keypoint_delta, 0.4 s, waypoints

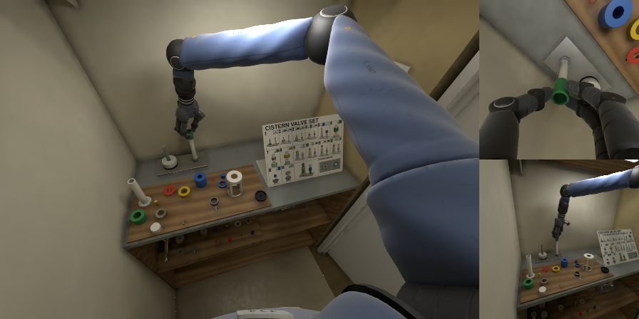R -239 512 717, -15 97 20, -55 9 -83, 18, tips 0 -21 176, 15 19 178, -15 20 178. Camera 1541, 0 70 71, 100 0 0

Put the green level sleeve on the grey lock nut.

R499578500493501488509498513t500506498i500497499m500494498
